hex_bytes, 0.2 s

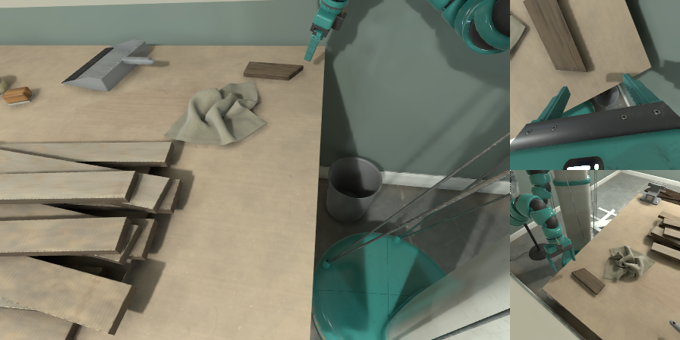R 138 420 781, -24 95 21, 44 -9 90, 98. Camera 1318, -7 79 61, 100 9 0

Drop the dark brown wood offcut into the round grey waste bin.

9EC6A185B8188CC7221C2
